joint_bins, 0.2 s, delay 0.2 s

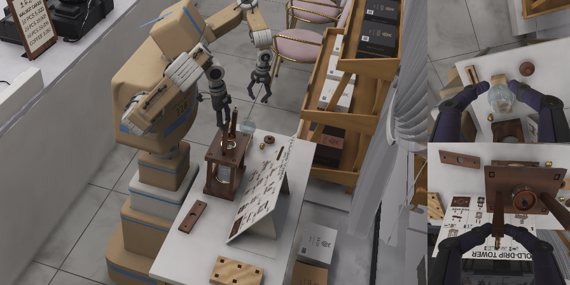R joints 148 9 -96 124 -66 33 121, 288 -89 354, 26 -1 -97, 1 100 -1, 11, tips 0 -15 144, 0 12 144. L joints 126 54 -125 125 -74 12 -33, 321 349 190, 0 0 -100, 98 -18 0, 26, tips 0 22 146, 0 -21 146. Torso joints 457. Base. Camera 611 -1435 1483, -20 72 -66, 95 31 5

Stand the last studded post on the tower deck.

127 128 128 128 128 127 128 0 128 128 128 128 128 128 128 128 128 128 128 128 128 54 128 128 128 128 128 128 128 128 128 128
